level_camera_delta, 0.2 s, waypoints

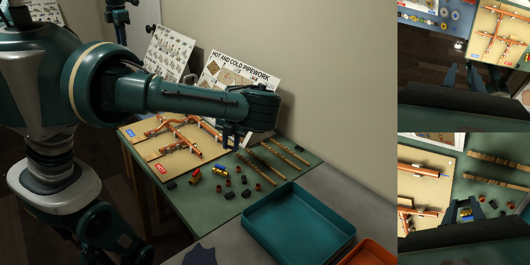R 119 609 775, 0 100 0, 87 0 -49, 30. L -296 320 1059, 0 100 0, 57 0 -82, 30. Base. Camera 683, 0 58 82, 100 -1 0

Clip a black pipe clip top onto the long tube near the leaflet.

R490495530500465500470 L500499500499499500500 B500500500
